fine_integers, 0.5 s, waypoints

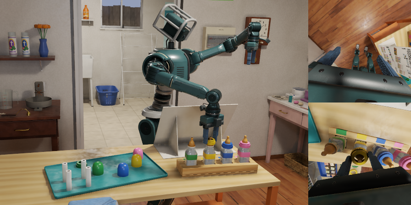R 486 -493 157, 0 0 -100, 42 91 0, 51. L 494 176 458, 0 0 -100, 0 -100 0, 110. Base. Camera 916 -1865 689, -46 86 -25, 88 48 3
48630,-49254,15719,-6819,-30646,13,5099,49386,17598,45757,31413,24,4,11000,0,0,0

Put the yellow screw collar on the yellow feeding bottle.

48765,-49354,14789,-6825,-30641,14,4125,49386,17604,45754,31413,25,2,11000,-49,-36,3
